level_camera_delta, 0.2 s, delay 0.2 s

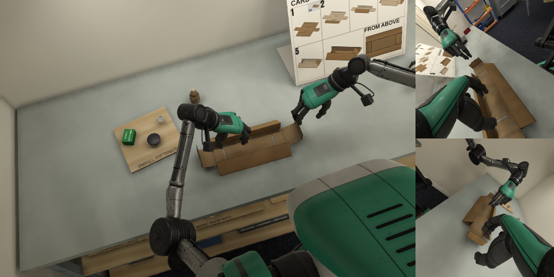R 223 992 617, -10 99 -3, -96 -10 -26, 50, tips 15 15 124, 24 81 125, 6 78 125, -10 40 66, -21 39 60. L -18 1016 554, 0 100 -1, -97 0 -25, 56, tips 15 -7 124, 24 -78 126, 6 -78 125, -10 -41 66, -22 -39 59. Base. Camera 1082, -8 87 49, 100 10 0

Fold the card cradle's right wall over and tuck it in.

R514519504497500508475t500513500i500488500m500487500r499500500l500499500 L514546503501500500489t500494500i500502500m500502500r500500499l500500500 B500500500
